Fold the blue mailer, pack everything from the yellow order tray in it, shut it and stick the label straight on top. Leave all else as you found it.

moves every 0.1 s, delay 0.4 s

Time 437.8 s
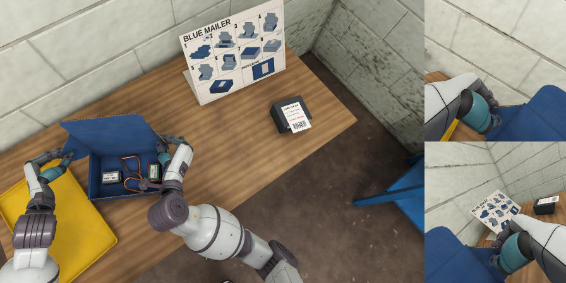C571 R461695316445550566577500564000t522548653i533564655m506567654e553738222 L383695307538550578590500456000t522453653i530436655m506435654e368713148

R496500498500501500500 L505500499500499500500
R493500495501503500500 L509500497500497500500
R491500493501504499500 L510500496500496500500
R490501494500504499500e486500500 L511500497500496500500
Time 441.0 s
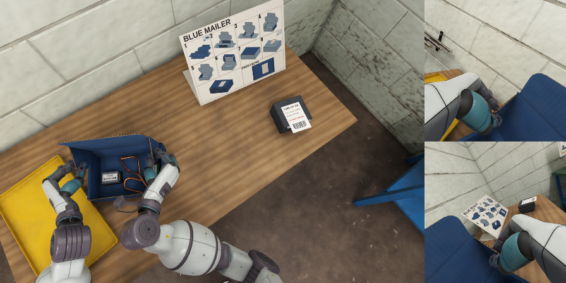C571 R454700305458548577588499548000t523550653i527570656m506567654e538740214 L393700298521548585597501475000t522453653i530431656m506435654e383726144

R497509498t502524491i503475491m500493497 L507506501t495476490i491525489m500502499
hold
hold
hold
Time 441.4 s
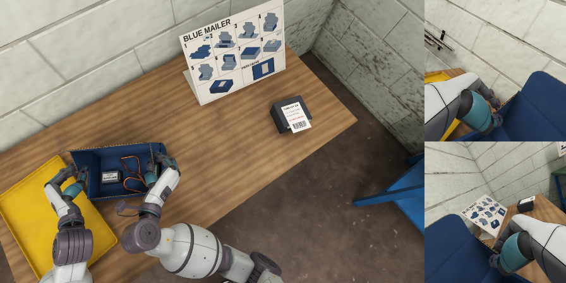C571 R454702303458549577588499548000t522549652i526570656m506567654e540741212 L393703295521549585597501475000t526454653i539431656m506438653e384727141

R495507500 L505506500
R495509499 L505509499
R495510497 L506510498i493527488
R495511497 L506511498
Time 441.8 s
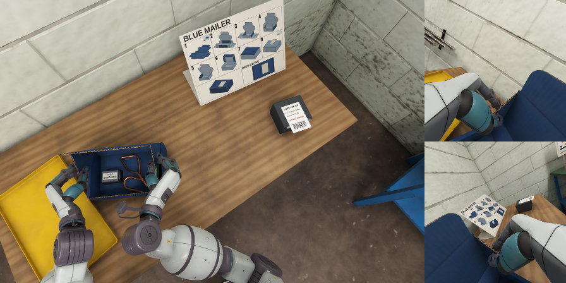C571 R454703303459549577588499548000t525550653i530570657m505566654e540741211 L393703295521549585597500475000t525453653i536430657m506437653e384727141

R495512497 L505512498e493496493
R495512497 L504511498t499478491i500526489
R495511497 L504511498
R496511497t499523490i498474489e506501499 L504511498
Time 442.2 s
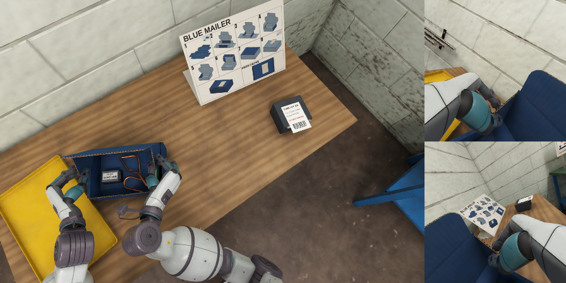C571 R454704301459549577588499548000t525550653i531571657m505566654e540742210 L394704294521548585597501475000t523453653i534430657m506436654e385727139

R496511498 L504511498
R496511498 L503511497
R496511497i505476491 L503510498
R497511498 L503510499
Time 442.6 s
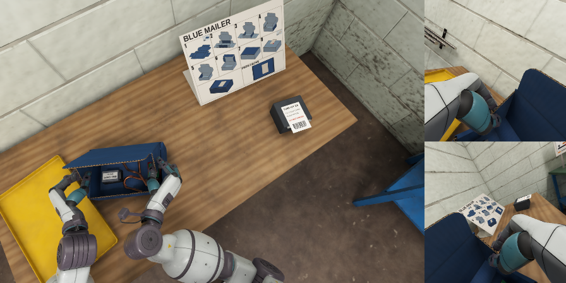C571 R455707299459548577588499548000t524550653i531571657m505566654e542743208 L394708292522549585597501475000t521452652i526430656m505435654e384728136

R497510498 L503511499
R496508498t495524490i495473489m501496498 L503511499
R496507498 L504512499
R496507498 L504512499
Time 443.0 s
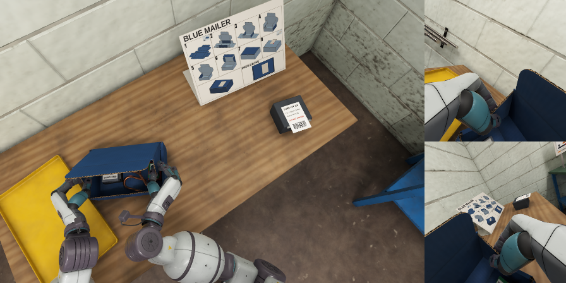C571 R454711298459549577588499548000t526549653i530570657m505565653e544743206 L394711291522549584597501474000t520452652i525431656m505435654e385728133

hold
hold
R496502500 L503505501
hold
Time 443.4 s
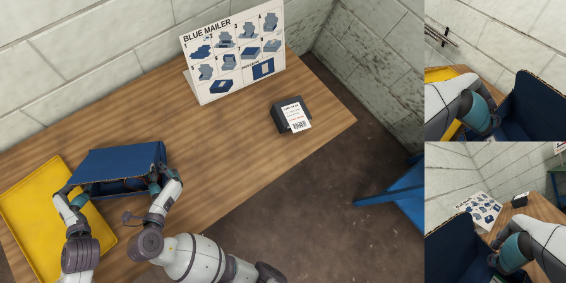C571 R455714297459550576588500548000t528549653i534570657m506564653e544744204 L394713290521549585597502475000t521452652i525431656m505435654e386729132

Ri495472488m500497498 Lt499479492
hold
Lt499486495i503518493m501503499
R498502500i498473489m501496498 L502503502t500497499i501504499m500501500
R499503500 L502502502t501500500i499500500m500499500
R500503499 L501501502t500500499i499499500
R500503499i503477491 L500500501t500499500i499500500
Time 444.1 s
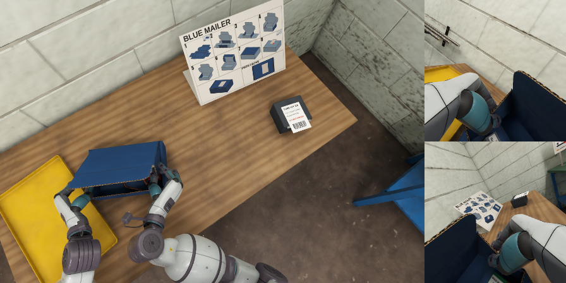C571 R454714297459549577588499548000t525549653i531570657m506565653e545744204 L394714289522549585597501475000t520453652i525431656m505435654e387729131

L499498499
L500497495t500501500i500499499m500497500
L501496488t500506500i500495499m500492500e493494489
Ri500476490 L502495481t500502500i502499499m500495500
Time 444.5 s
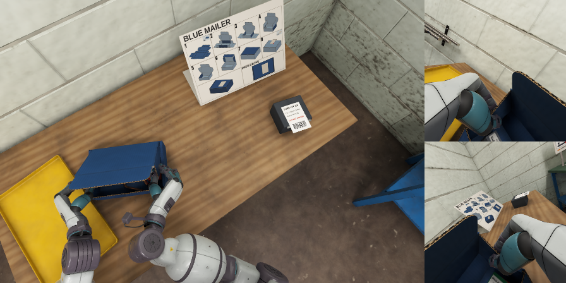C571 R455714297458549576588499548000t523549653i525569656m507566653e545744204 L395715289523550584596501474003t521455653i525429656m506434654e386729131

L503496478t500504500i502497498m500494500
L503496478499501500500t500503500i503499498
Ri504479492 L501493480499502502500t500507500i504496497m500494500
L499491481498504504500t501504500i504499498m500497500e481484482
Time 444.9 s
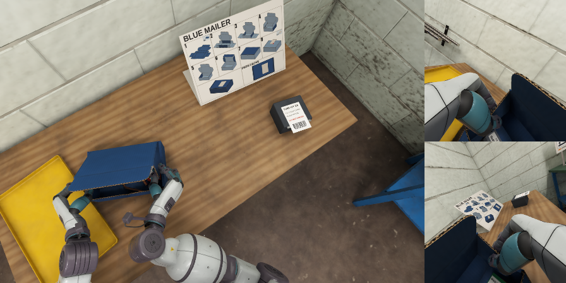C571 R455715297458550576587499549000t524549653i528568656m507566653e546744204 L394713285523550584596500473011t521457653i525424656m506429654e383727126

L497486482497507507500t501506500i503497499m500495500
Ri499476490m500496499 L495481483495510509500t501505500i501497501m500495500
L494479484494512511500t500508500i500494502m500493500
L495479485494512511500t500505500i499497501e459456488
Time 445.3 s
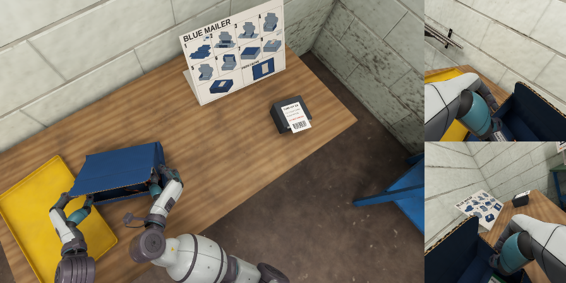C571 R454715297457550575587500550000t523549653i526568656m507566653e546744204 L395711277524551583596501471018t521461653i528421654m505425654e382725120

L497479487495512511500t500507500i499495501m500494500
Ri501477491 L499479490495512511500t500506500i500495500m500494500
L504477495495512510500t500504500
Rt497525490i498476490 L508475500494511510500t500501500e473467512
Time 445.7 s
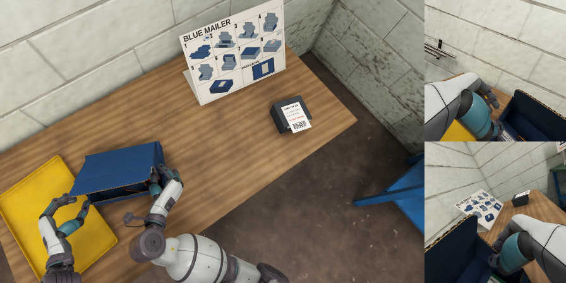C571 R454715297457550575587500549000t525549653i529568656m507565654e546744204 L394704269527559576590511459030t521468653i530417654m505418654e367712113

Ri490474487m500497498 L510475502494512511500t500498500
Rt497526489i492475488 L510475502495512511500
Ri501481492m500495497 L509476501495512511500
L508477500495512511500
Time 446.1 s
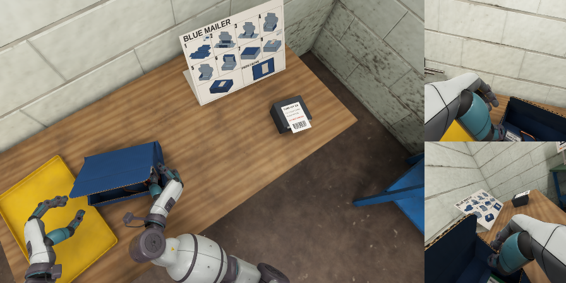C571 R454715297457550575587500549000t527547653i539566656m507565653e546743203 L394695265529569566579522443043t521475653i530412654m505411654e354696112

L509477501495511510500
Ri498479491 L511478504495511510500
L514482512494512511500
Rt501525490i496478490 L516486518494512511500t502499501
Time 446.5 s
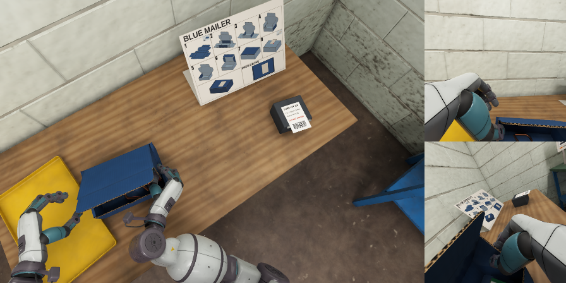C571 R454715297457550575587500550000t522548653i530566656m507566654e546744203 L398684265526580554562530427043t521474653i530411654m505410654e344682120

Ri493476489 L518488521495511510500
L519490521495511510500t504498501
Rt501526489i497478491 L519490521495511511500t503496500e502493546
Ri499480491 L519489521495511511500
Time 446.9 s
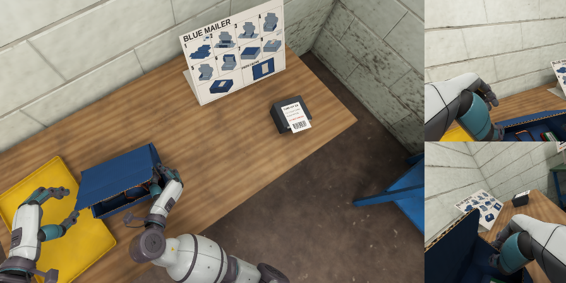C571 R455715297457550575587500549000t525548653i536565656m507566653e546744203 L403676266521587545545532417043t520474653i530411654m505410654e341677129

Ri497478490 L518489521495511511500
Ri492476489 L517492519496510509500t499500499
Ri496478490 L513499518497507506500
Ri499480492 L510506518498505504500
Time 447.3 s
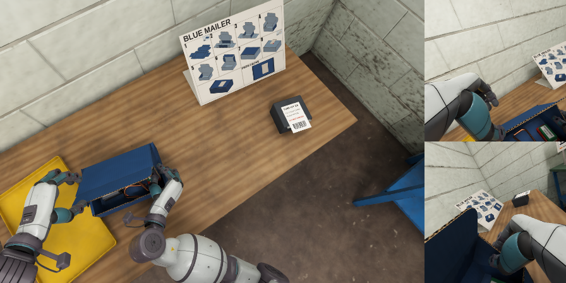C571 R454715297457550575587500550000t524548653i532566656m507566653e546744204 L410672274513593535525531408045t522476654i530411654m505410654e342676149

Ri497479491 L509509517498504504500
L508509518499504504500
Rt503526489i503483493 L509509518499504503500
L509508516499503503500
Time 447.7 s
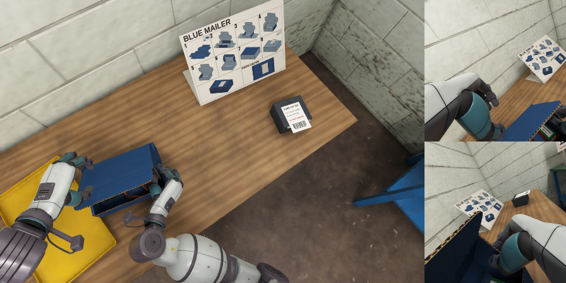C571 R454715297457550575587500550000t524548653i533566656m507566653e546744203 L417670283504596527507527404042t522473653i530411654m505410654e345674168

L505505509
Ri500480492
hold
Ri498479491
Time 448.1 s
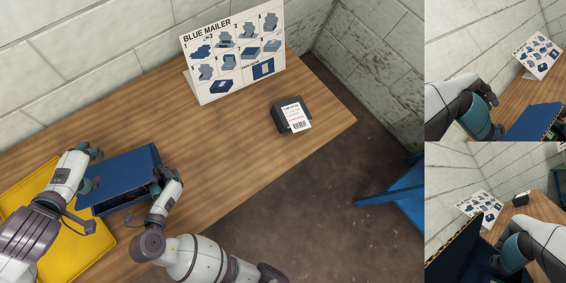C571 R454715297457550575587500550000t522548653i526566655m507566653e546744204 L421673290501597525501525403042t522473653i530411654m505410654e348674174

Rt499526489i495477490
Ri493476489
L501500498
Ri497479491 L502501490499498500500
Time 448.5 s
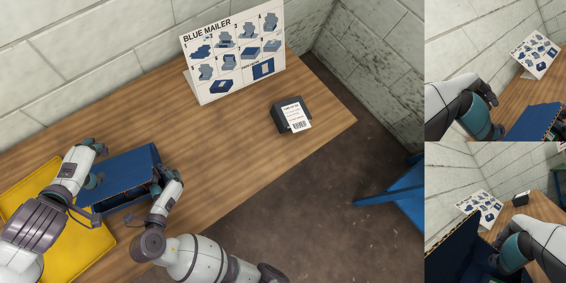C571 R455715297457550575587500550000t526548653i534566656m507566653e546744203 L422674292500597525499525403042t522473653i530411654m505410654e349675176

Rt503527489i500481492 L503502482499496500500
L504501479499495500500e496499492
Ri498480491 L503502480499495500500
L503503485
